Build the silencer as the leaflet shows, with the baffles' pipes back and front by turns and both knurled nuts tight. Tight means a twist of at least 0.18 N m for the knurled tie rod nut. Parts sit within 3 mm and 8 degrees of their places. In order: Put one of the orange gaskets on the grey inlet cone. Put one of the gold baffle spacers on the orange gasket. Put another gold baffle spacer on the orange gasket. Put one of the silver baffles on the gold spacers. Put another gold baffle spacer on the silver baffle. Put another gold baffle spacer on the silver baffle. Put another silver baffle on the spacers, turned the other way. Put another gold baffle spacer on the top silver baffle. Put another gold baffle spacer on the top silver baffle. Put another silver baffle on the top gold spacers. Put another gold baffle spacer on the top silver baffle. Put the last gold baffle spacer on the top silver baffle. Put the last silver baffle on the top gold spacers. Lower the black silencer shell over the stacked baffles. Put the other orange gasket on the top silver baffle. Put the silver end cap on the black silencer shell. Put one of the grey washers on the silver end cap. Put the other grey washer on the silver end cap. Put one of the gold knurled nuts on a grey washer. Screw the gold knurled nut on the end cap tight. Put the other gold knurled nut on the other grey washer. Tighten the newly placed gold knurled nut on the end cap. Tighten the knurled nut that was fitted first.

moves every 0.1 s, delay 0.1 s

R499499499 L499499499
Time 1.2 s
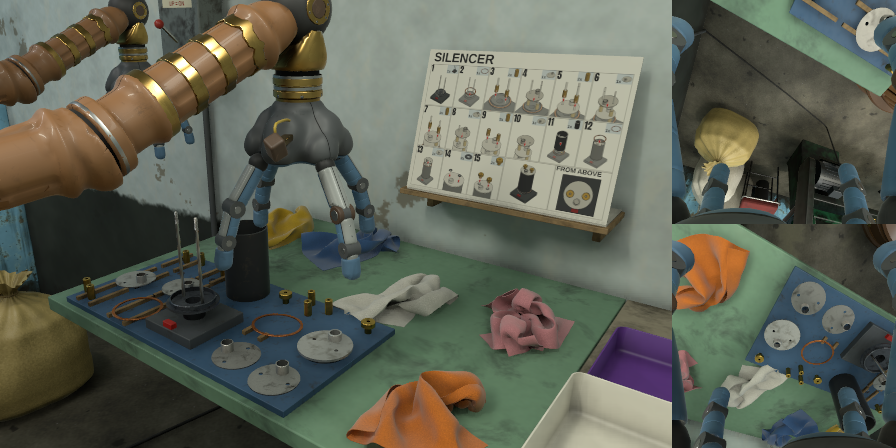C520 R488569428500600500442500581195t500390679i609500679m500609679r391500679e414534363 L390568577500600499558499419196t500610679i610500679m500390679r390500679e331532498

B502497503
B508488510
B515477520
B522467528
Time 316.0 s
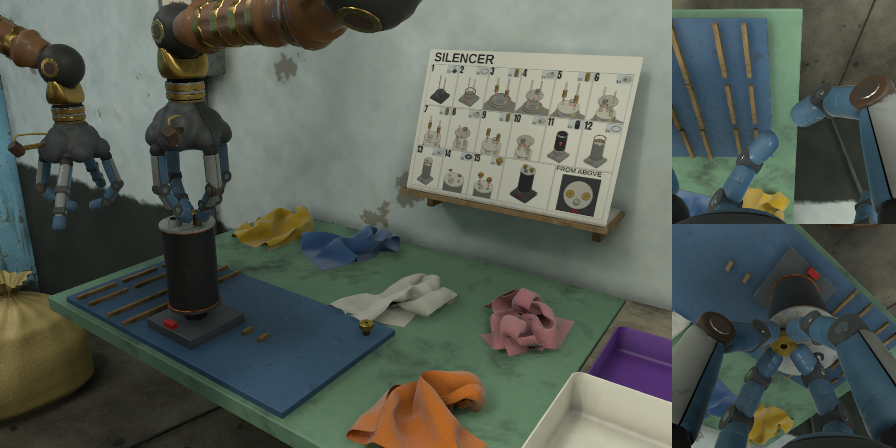C520 R441576480501600500429501570019t500481678i519498679m503519678r481504678e508490402 L371593532500600500401500487024t500522663i646500657m500478663r354500658e279471534

Rt500499500i501500500m500501500r499500500
Rt500499499i501500499m500501499r499500499
Rt500496499i504500499m500504499r496499499
Rt500492500i509502499m498508500r493498499
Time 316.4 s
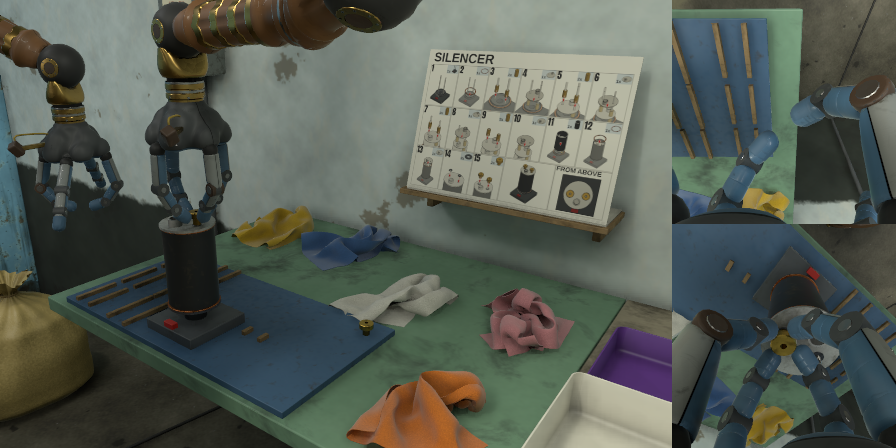C520 R441576480501600500429501571024t500478678i521497679m503522678r478504679e508490402 L371593532500600500401500488024t500522663i646500657m500478663r354500658e279471534

R500499499t500494501i507502500m497507501r492496500
Rr496497501
Rm499501501
hold
hold
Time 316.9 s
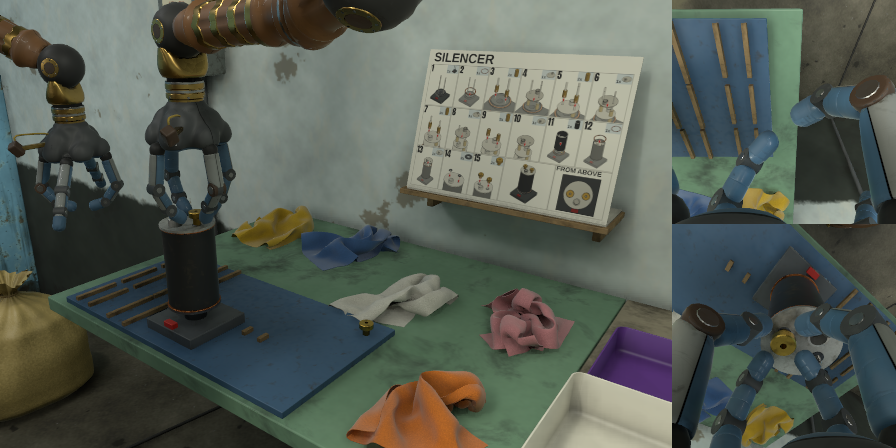C520 R441576480501600500429501571038t500471679i528499678m501529679r471500679e508490402 L371593532500600500401500488024t500522663i646500657m500478663r354500658e279471534

R501483499501497500500t500503500i497501501m499497500r503500500
R505470499501493500500t500505498i494501498m499492497r507500497
R521478497500487500500t500502500i499501500m500498500r502500500
R537497496499482500500t500504498i494500497m500494497r506500497
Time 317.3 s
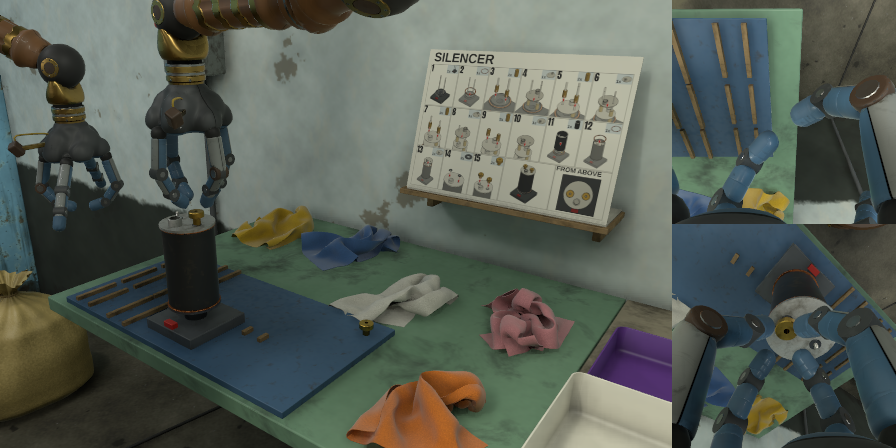C520 R442569481501600501426500567033t500474678i526500679m500526679r474500678e509486402 L371593532500600500401500488024t500522663i646500657m500478663r354500658e279471534

R546514497499482501500t500508496i488500494m500488494r512500494e513487482
R547525497500485501500t500501500i499500500m500498500r501500500e509494482
R545529496500486500500t500502500i497500499m500496499r503500499e506499483
R543528496501486499500t500494503i508500504m500509504r492500504e505499486
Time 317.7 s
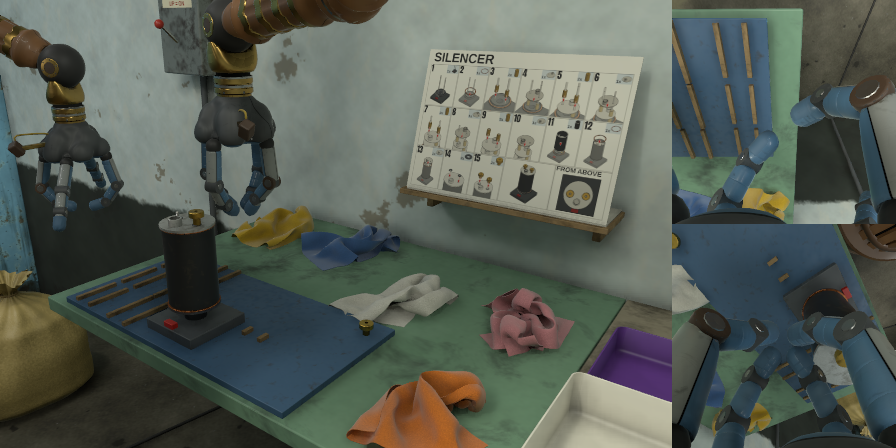C520 R462576480500600500410500544020t500479676i519500675m500518676r481500675e515481394 L371593532500600500401500488024t500522663i646500657m500478663r354500658e279471534

R543529495501486499500t500496502i506500503m500507503r494500503e504499488
R543530495500486500500
R544530496500487500500
R545530497501487500500
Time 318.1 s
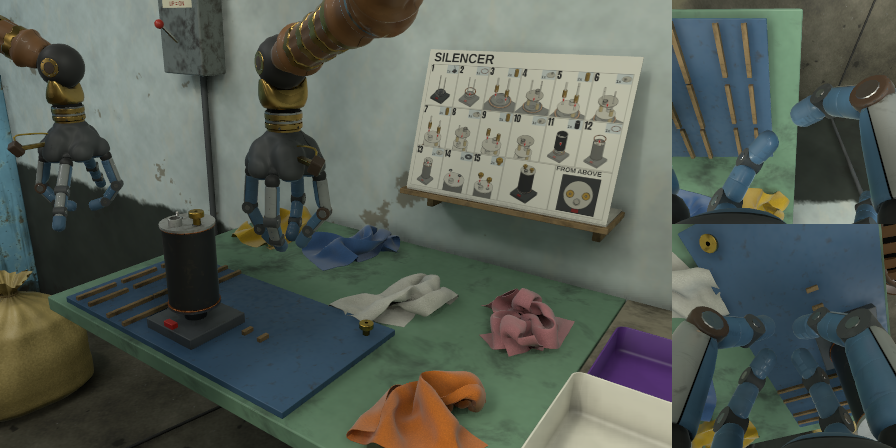C520 R479587479500600500403500526030t500475679i525500678m500525679r475500678e517481389 L371593532500600500401500487024t500522663i646500657m500478663r354500658e279471534

R544529497501486499500
R543529497501486499500
R542529496501486499500e497505503
R541530495501487499500
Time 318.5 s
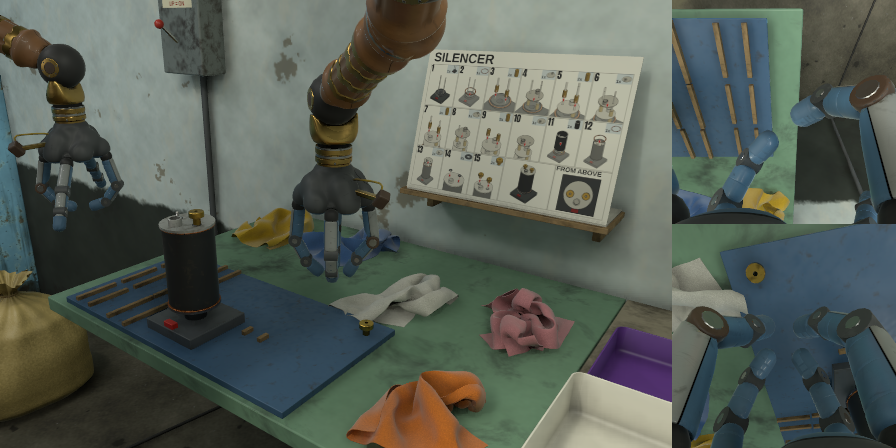C520 R500602478500600500400500502032t500474679i526500679m500525679r475500679e516484386 L371593532500600500401500488024t500522663i646500657m500478663r354500658e279471534

R532528497501490499500
R520524498500494500500
R509514499500497499500
R502504499501499499500
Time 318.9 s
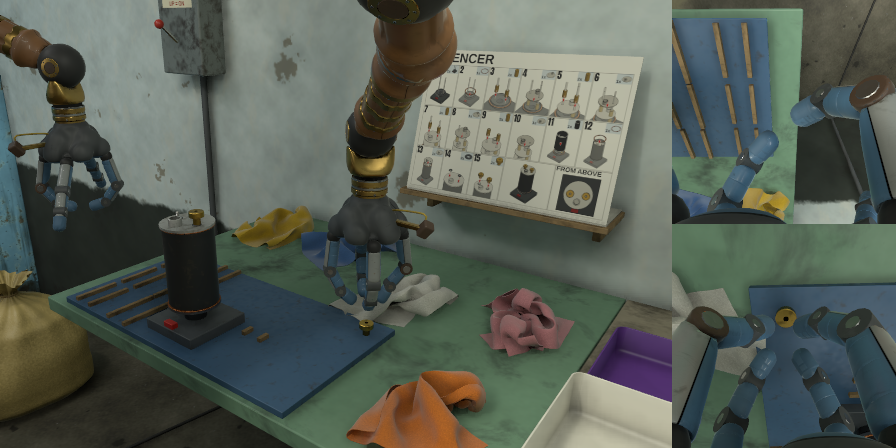C520 R513614477499600500401499489032t500474679i526500679m500525679r475500679e514488388 L371593532500600500401500487024t500522663i646500657m500478663r354500658e279471534

hold
hold
hold
hold
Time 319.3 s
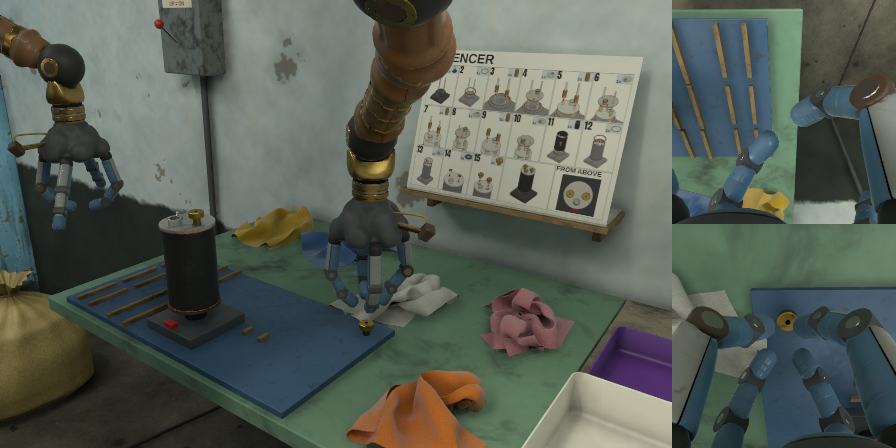C520 R513614477500600501401500489032t500474679i526500679m500525679r475500679e513488388 L371593532500600500401500488024t500522663i646500657m500478663r354500658e279471534

hold
hold
R499499499
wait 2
R499514497
R499527495
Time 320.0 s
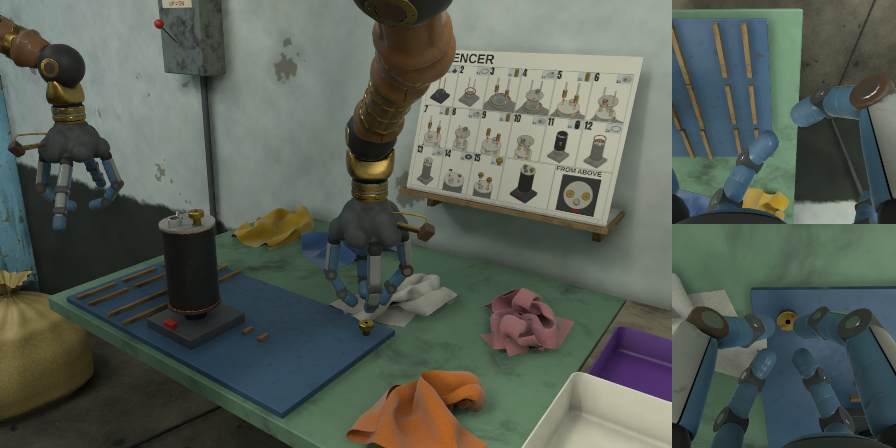C520 R513614477500600501401500489032t500474679i526500679m500525679r475500679e513488388 L371593532500600500401500487024t500522663i646500657m500478663r354500658e279471534

R498528496
R500519498e491511510
R499510499
hold
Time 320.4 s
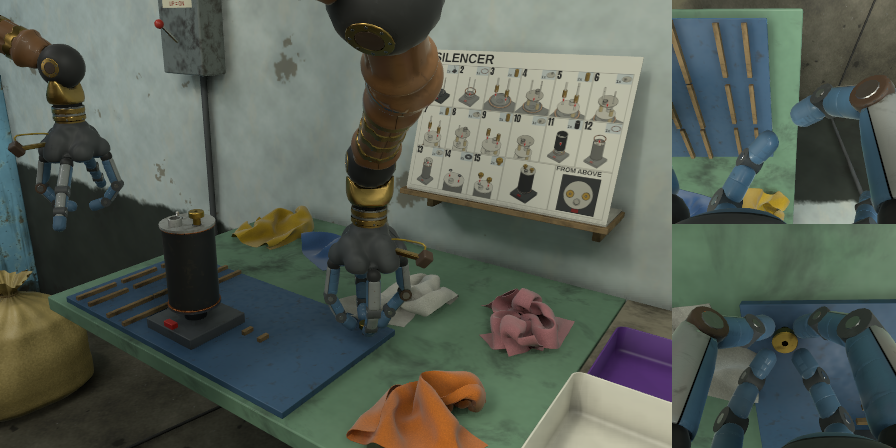C520 R513626477500600500401500489032t500474679i526500679m500525679r475500679e509495390 L371593532500600500401500487024t500522663i646500657m500478663r354500658e279471534

hold
hold
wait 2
Rt500505500i495500500m500495500r505500500
hold
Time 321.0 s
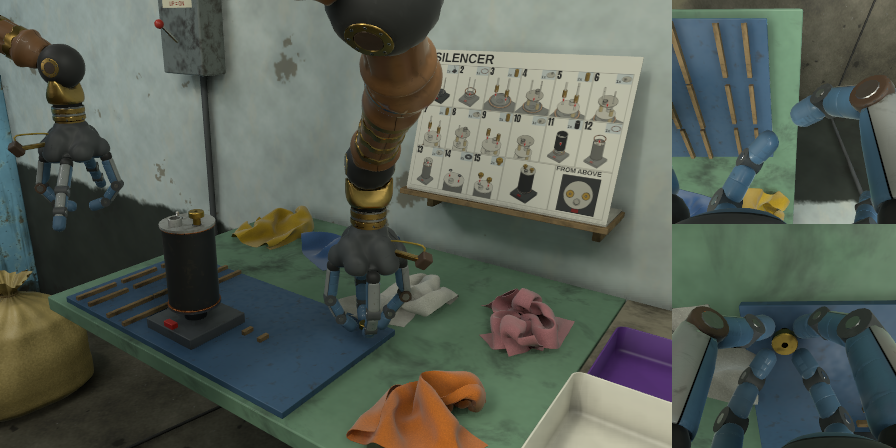C520 R513626477500600501401500489031t500474679i526500679m500525679r475500679e509495391 L371593532500600500401500488024t500522663i646500657m500478663r354500658e279471534

Rt500505500i495500500m500495500r505500500
Rt500505500i495500500m500494500r505500500
Rt500501499i499500499m500498499r501500499
Rt500504497i493500496m500493496r506500496
Rt500508495i488500493m500488493r511500494
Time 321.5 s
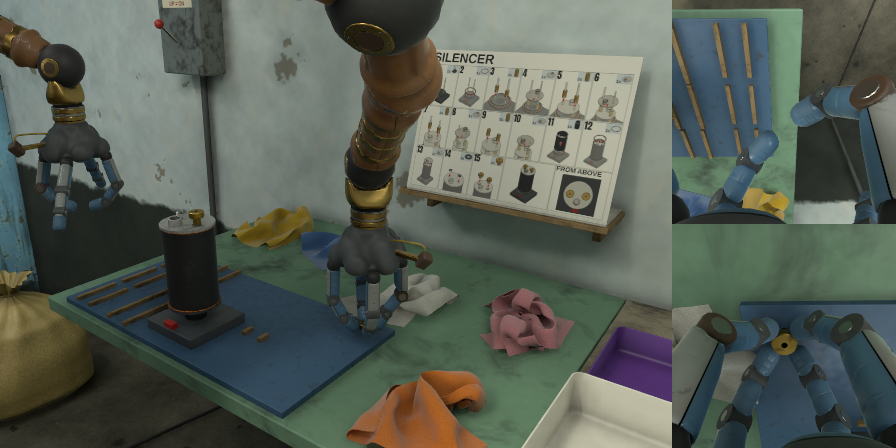C520 R513626477500600501401500489023t500479680i522500680m500521680r479500680e509495391 L371593532500600500401500488024t500522663i646500657m500478663r354500658e279471534

Rt500511494i484500491m500484491r515500492
R500493499t500509495i487500493m500488493r512500494
R499482499t500507497i490499496m501490495r509500496
R497469499500494500500
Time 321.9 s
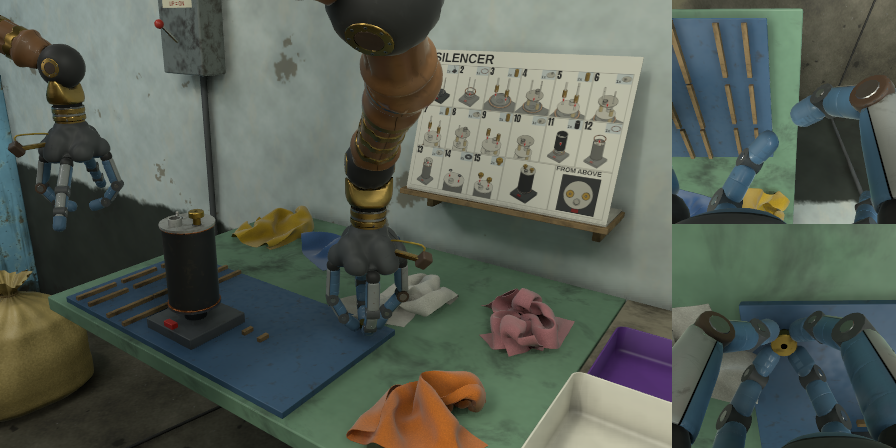C520 R513625477500600501401500489020t500480678i520501678m499520678r480500678e510495390 L371593532500600500401500488024t500522663i646500657m500478663r354500658e279471534

R493460500500484500500e514474498
R485458501500476500500t500508496i489500494m501489495r510501495e514470501
R474461502499473500500t500509495i488500493m501488494r512501494
R464465504499473501500t500510495i486499493m501486493r513501493
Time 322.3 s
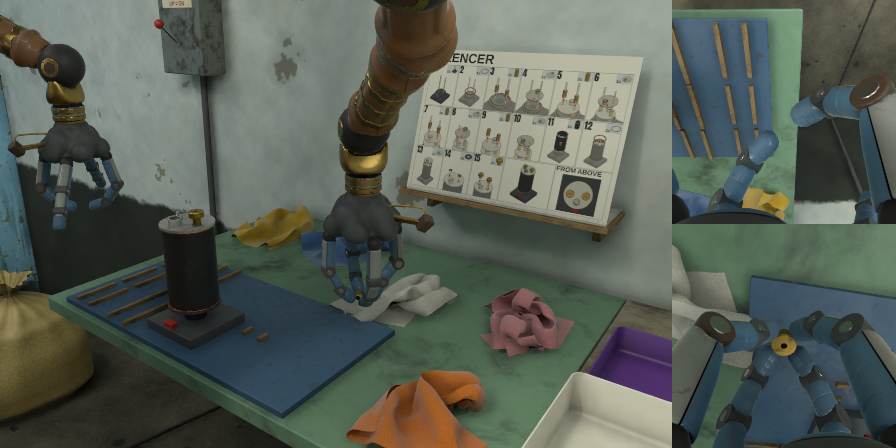C520 R509610477501600501405501468021t500480679i521500679m500520679r480500678e516484388 L371593532500600500401500487024t500522663i646500657m500478663r354500658e279471534

R459469506499473501500t500510495i486499493m501485492r514500493
R457473507499473501500e501481518
R457474506500474500500e500481520
R457474506500475500500e498482522
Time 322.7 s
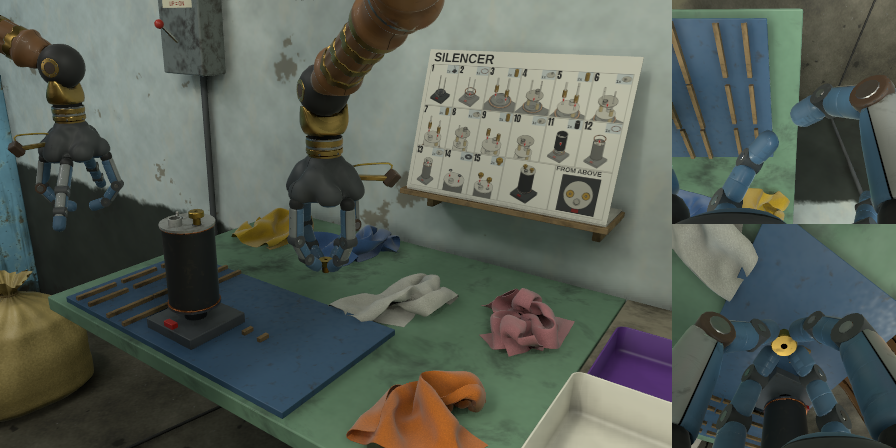C520 R495597479500600501423501437020t500480679i520500679m500520679r480500678e518474392 L371593532500600500401500487024t500522663i646500657m500478663r354500658e279471534

R458474505499475501500
R459474505499474501500
R459473505500474501500
R457473505500475501500
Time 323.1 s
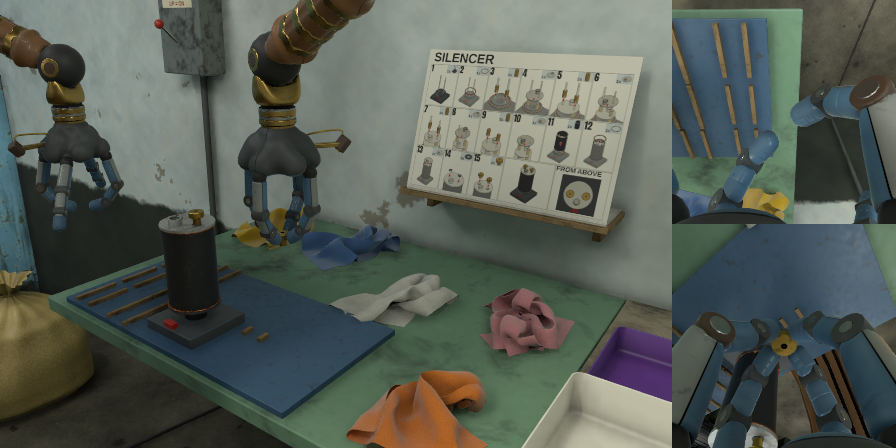C520 R474585483500600501457501410020t500480679i520500679m500520679r480500678e517466400 L371593532500600500401500488024t500522663i646500657m500478663r354500658e279471534

R457473505500475500500e492481527
R457473504499474500500
R457472505499474501500
R456473505500475501500
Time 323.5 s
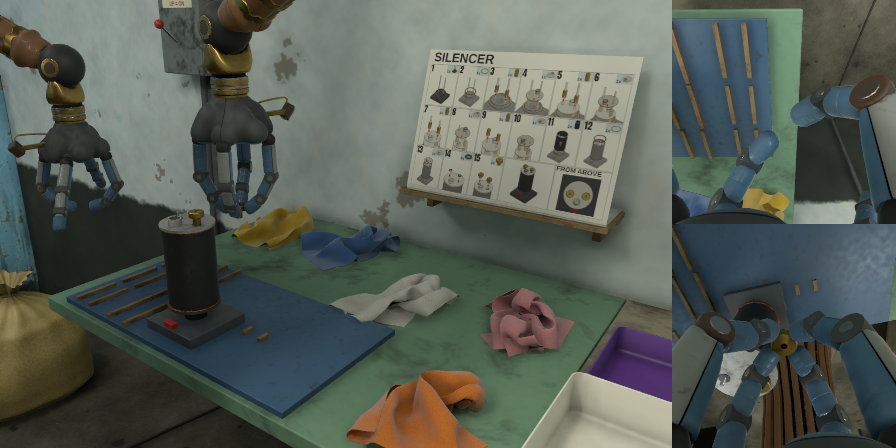C520 R455573485500600500495500400020t500480679i520500679m500520679r480500678e514458411 L371593532500600500401500487024t500522663i646500657m500478663r354500658e279471534

R455474505500474500500
R459485504500471500500e482490530
R466504503500467501500e481497528
R477518501499472501500e485509519
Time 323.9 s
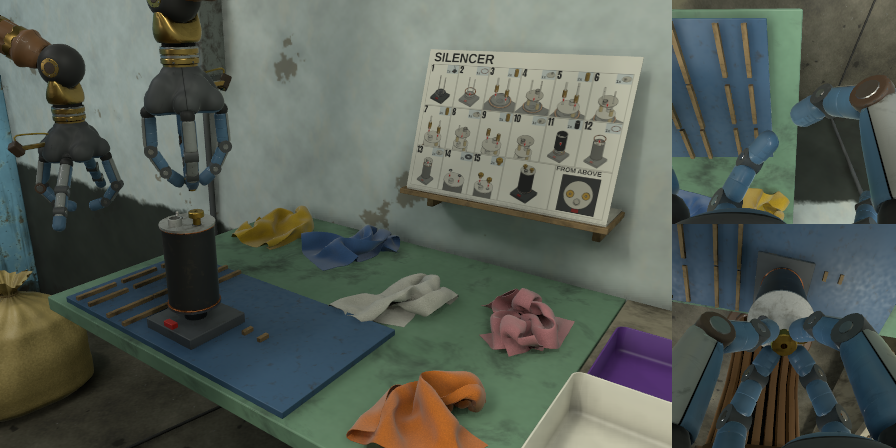C520 R436563488500600500536500407020t500480679i520500679m500520679r480500678e508452424 L371593532500600500401500487024t500522663i646500657m500478663r354500658e279471534

R491521499500484500500e491514509
R499516499501494501500e496510503
R501507498e499506500
R501500498500500500500
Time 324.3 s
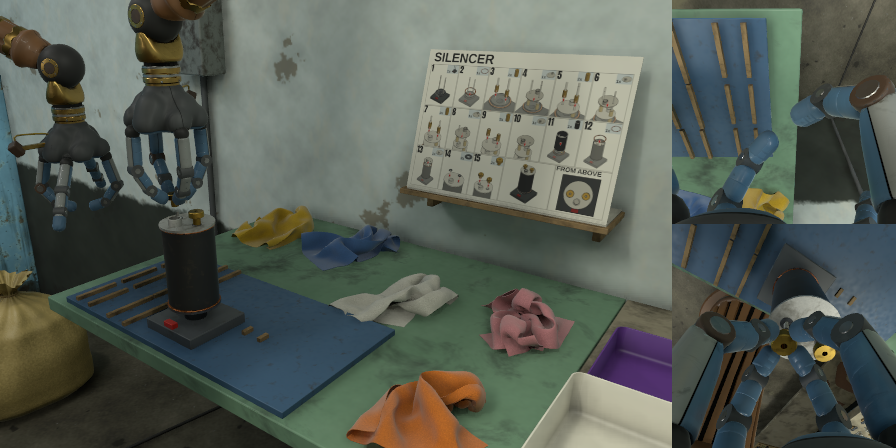C520 R430572489500600500561500421020t500480679i520500679m500520679r480500678e503455429 L371593532500600500401500488024t500522663i646500657m500478663r354500658e279471534

Rt500507496i490498495m501490495r509501495
hold
R500500499
R501501498
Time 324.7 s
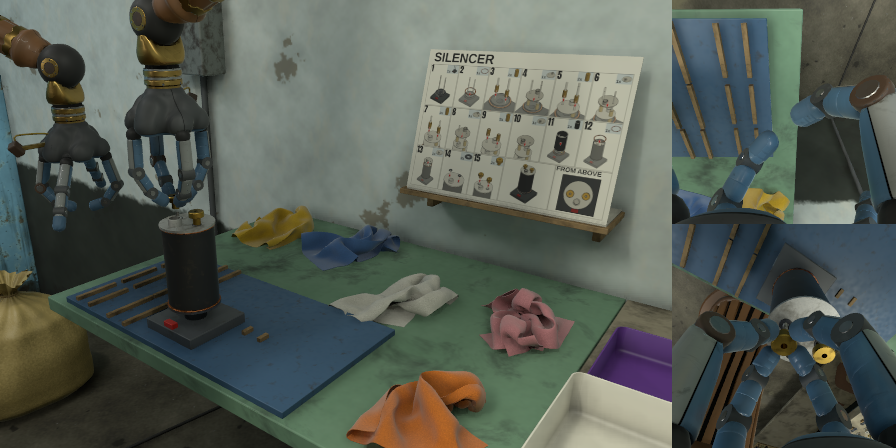C520 R430572489500600499561500421021t500480679i520500679m500520679r480500678e503455429 L371593532500600500401500488024t500522663i646500657m500478663r354500658e279471534

R502503497
R502504497
R502504498
R501504498
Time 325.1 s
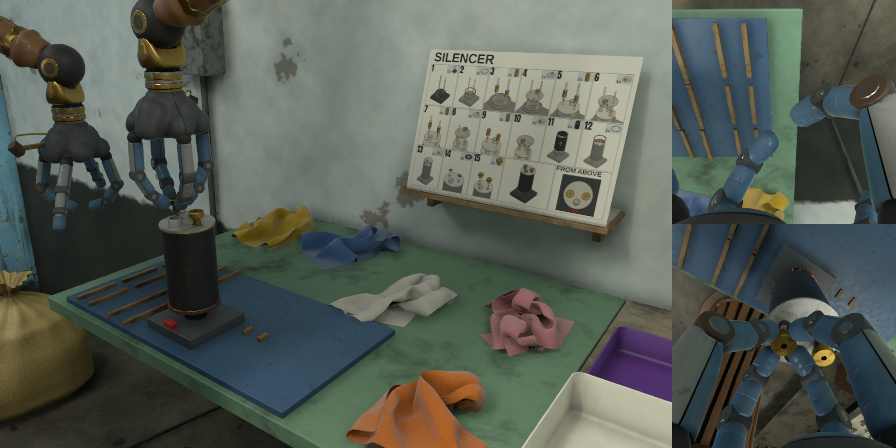C520 R431573488500600499561500421021t500480679i520500679m500520679r480500678e503456429 L371593532500600500401500487024t500522663i646500657m500478663r354500658e279471534

R500503498
hold
hold
hold
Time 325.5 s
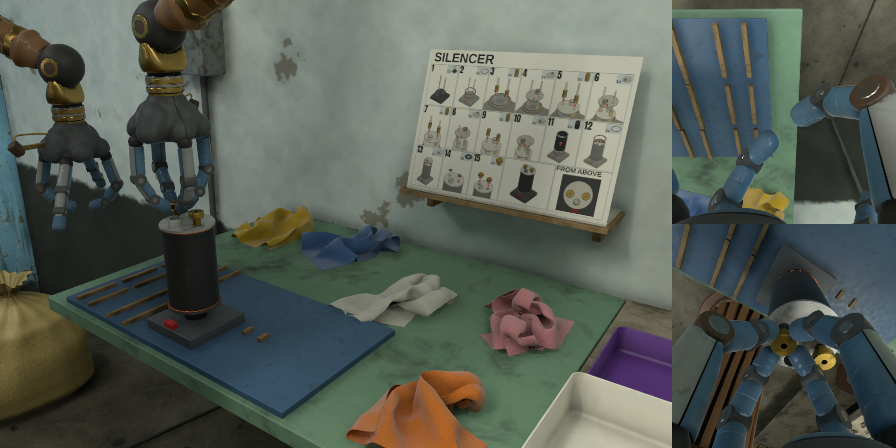C520 R431575488500600499561500421021t500479679i521500679m500520679r480500678e503457429 L371593532500600500401500487024t500522663i646500657m500478663r354500658e279471534

hold
hold
R501499497
hold
Ri489500494m500490494r510500495
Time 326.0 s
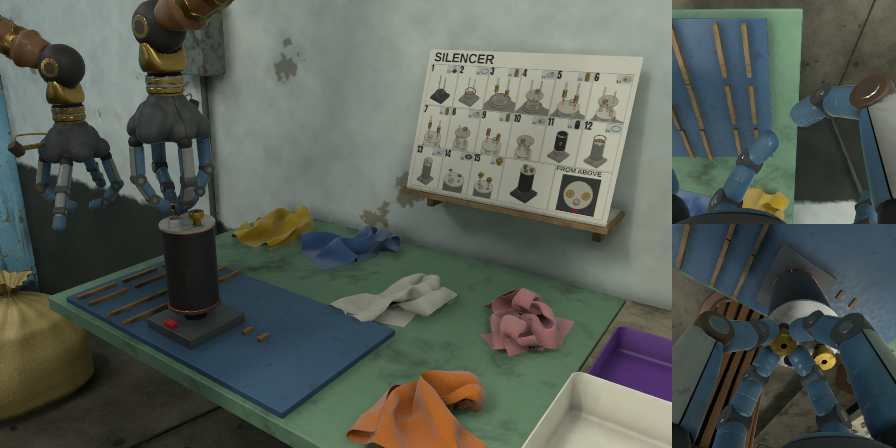C520 R431575488500600499561500421021t500479679i521500679m500520679r480500678e503457429 L371593532500600500401500487024t500522663i646500657m500478663r354500658e279471534

Rt500509496i488500494m500489494r511500495
Rt500510495i486500492m500487493r513500493
hold
R500500499t500511494
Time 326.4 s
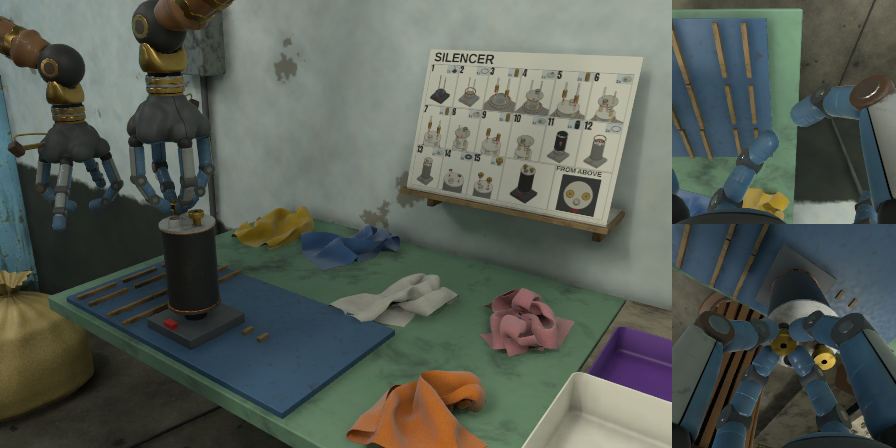C520 R431575488499600500561500421021t500479679i520500679m500519678r480500678e503457429 L371593532500600500401500487024t500522663i646500657m500478663r354500658e279471534

R500501500500503500500
R500501500500520500500
R500500499500539500500t500510495i487499493e501514495
R501499498501547500500m500488494
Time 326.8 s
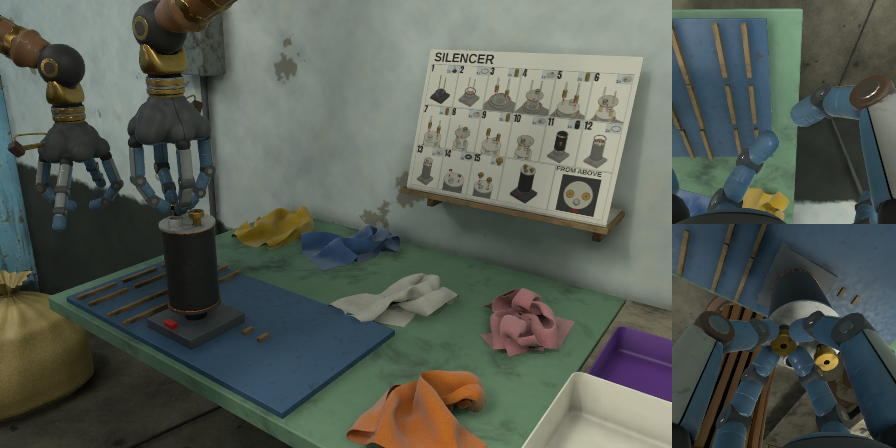C520 R431575489499600500556500417020t500480678i520500678m500520678r480500678e503459428 L371593532500600500401500488024t500522663i646500657m500478663r354500658e279471534

R501499498501548500500m500487493r514500493
R500499498500549500500e500518493
R501499499500549499500
R501499499500549499500
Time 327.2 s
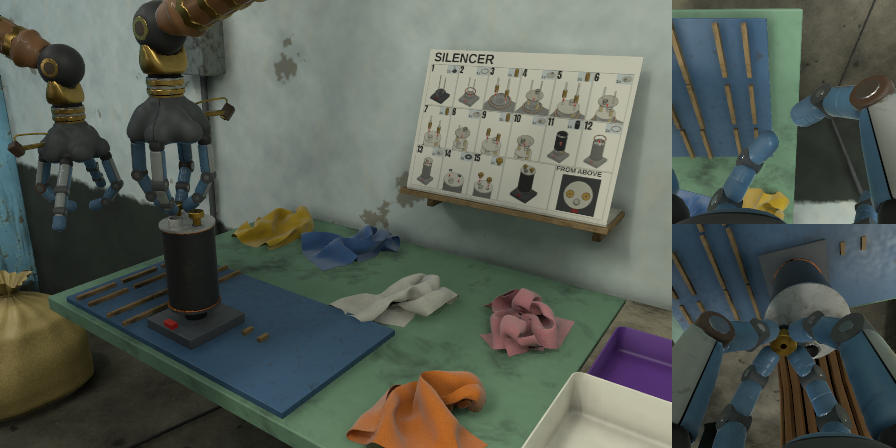C520 R431575489499600500480500402020t500480679i520500678m500520678r480500678e504467424 L371593532500600500401500487024t500522663i646500657m500478663r354500658e279471534

R500499499500549500500
R500499498500550500500e498522491
R500499498500550500500
R500500498500550500500e496522491
